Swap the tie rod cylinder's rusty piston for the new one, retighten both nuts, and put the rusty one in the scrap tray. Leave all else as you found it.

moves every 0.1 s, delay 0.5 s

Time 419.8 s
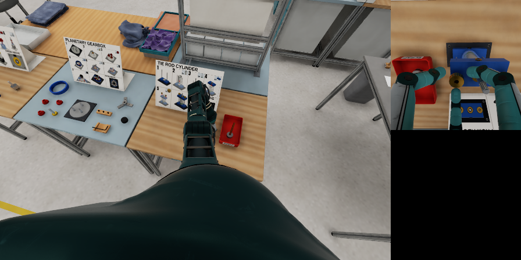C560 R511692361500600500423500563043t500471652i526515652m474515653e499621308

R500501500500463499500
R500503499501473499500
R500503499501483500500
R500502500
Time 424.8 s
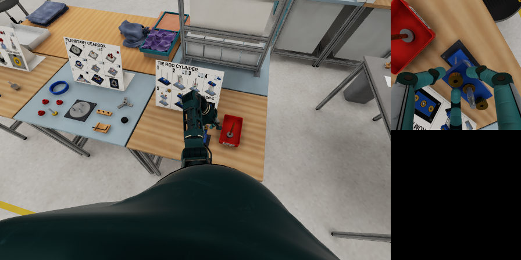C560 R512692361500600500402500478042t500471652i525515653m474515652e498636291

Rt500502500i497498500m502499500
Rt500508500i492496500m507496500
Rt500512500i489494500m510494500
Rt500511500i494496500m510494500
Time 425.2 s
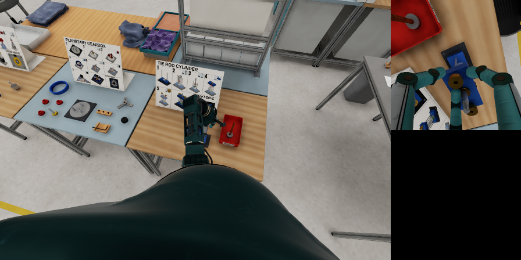C560 R512693361500600500407500463042t500471652i525515653m474515652e498637289

Rt500505500i495497500m504498500
Rt500503498i495497497m505497497
Rt500509494i486492492m513492492
Rt500513493i483490490m517490490
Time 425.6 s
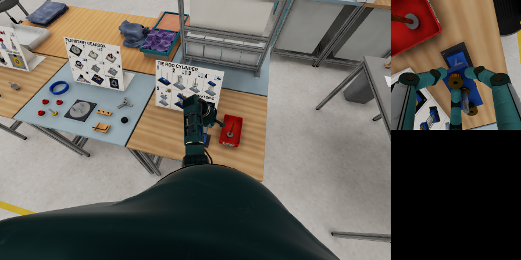C560 R511693361500600500407500464029t500478652i519511653m480512652e498637289

R500500500500504500500
R500500500500523500500
R500500500500543500500m517490491
R500500501500552500500t500513494m518489490
R500500501500554500500t500515493i482490489m520488488
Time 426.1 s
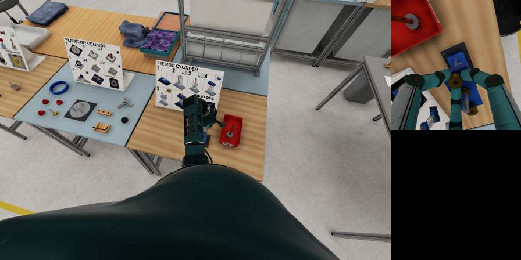C560 R511693361500600500407500464021t500482652i515509652m482510652e498637289

R501500501500555500500t500516492i480488487m522487486
R501500501500551500500t500517491i479488486m523486485
R501499500499532500500
R502499500499512500500
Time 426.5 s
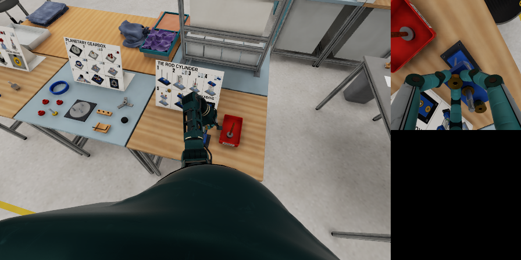C560 R511693361500600500400500496020t500482651i514508652m482510652e497633295

hold
hold
Rt500512494i483491490m518489490
Rt500504498i494497497m507496497
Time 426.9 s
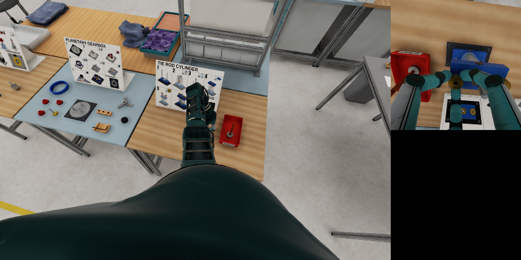C560 R511693361500600501427500569020t500483651i515508652m483510652e499620309

Rt500499500i501500500m499500500
Rt500498500
Rt500498500i501500500m499501500
Rt500498500i501501500m498501500
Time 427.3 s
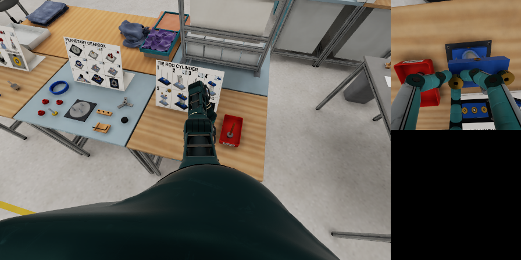C560 R511693361501600499435501576020t500483651i515509652m483510652e500617311

Rt500494500i505503499m495503499
Rt500492501i508505499m494504500
Rt500492501m496503500
Ri504502501
R499500500500499500500
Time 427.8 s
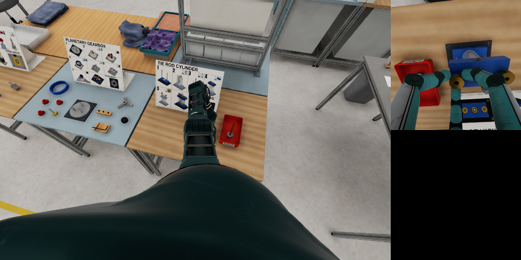C560 R511693361500600500435501576025t500481651i518510653m481511652e500617312

R499498501500492500500
R500496501500483500500
R500497500500472500500
R500499499500463500500
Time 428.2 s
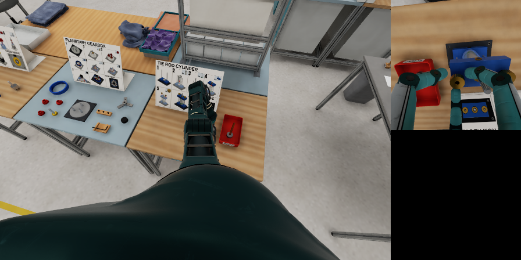C560 R511693361500600500435501576039t500473652i524514652m476514652e500617311

R500500499500459500500
R500500499501458500500
R500500499501458500500
R500501499500460500500
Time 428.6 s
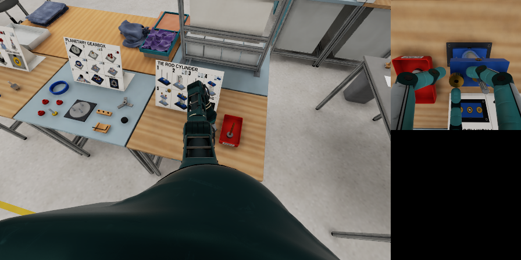C560 R511692361500600500426500567041t500471652i525515653m475514652e499620309

R500502500500468500500
R500503500500478500500
R500502500500488500500
hold
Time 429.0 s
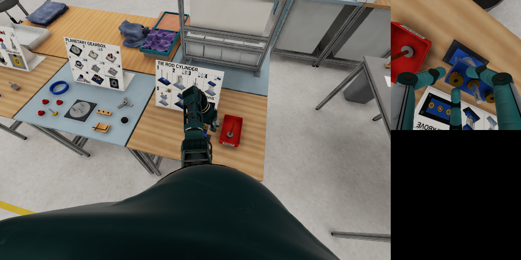C560 R511692361500600500400500507041t500471652i525515653m475514652e498633295

hold
Rt500502500i497498500m501499501
Rt500508500i492496500m506496501
Rt500511500i489494500m510494500
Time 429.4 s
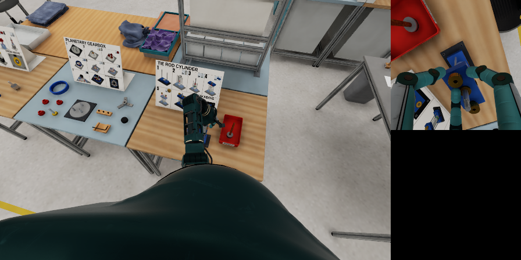C560 R511692361500600500406500467041t500471652i525515653m475514652e498636290

Rt500506500i495497499m505497499
Rt500505498i492495496m508495496
Rt500511495i486492492m515491492
R500500500500504500500t500513494i484490491m517490491
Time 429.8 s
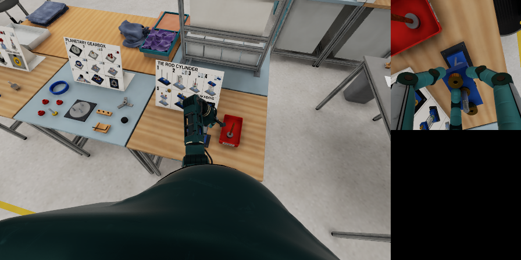C560 R511693361500600500407500464037t500474652i523513653m476514653e498637289

R500500500500523500500
R500500500500543500500
R500500501500553500500t500512494i485491492m517490491
R500500501500555500500t500514493i482490490m519489489
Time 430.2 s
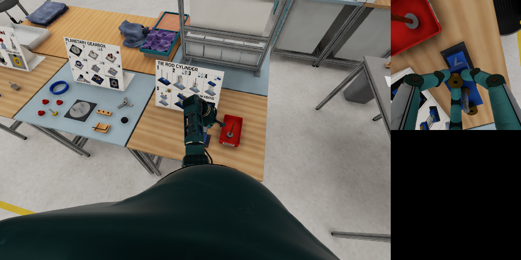C560 R511693361500600500407500464022t500481652i515509651m483510652e498637289

R500500501500555500500t500516492i480488488m521488488
R501500500499550500500t500517492i479488487m522487487
R501499500499531500500
R501499500499512500500
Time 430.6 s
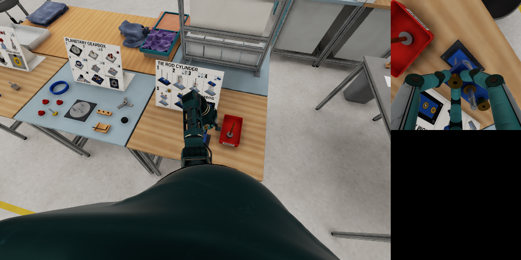C560 R511693361500600500401499517020t500482651i515509651m483510651e498630299

hold
hold
Rt500512494i484490491m517490491
Rt500504498i494497497m506496497
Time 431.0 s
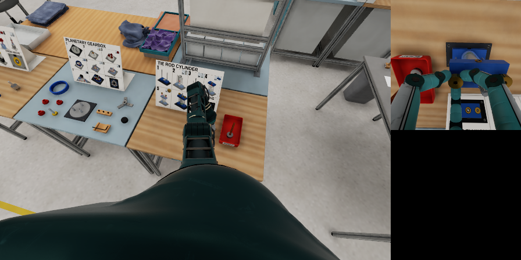C560 R511693361500600500431500573020t500482651i515509651m484510651e499620309

Rt500499500i501500500m499500500
Rt500499500
Rt500498500i501501500m499501500
Rt500498500i501501500m498501500
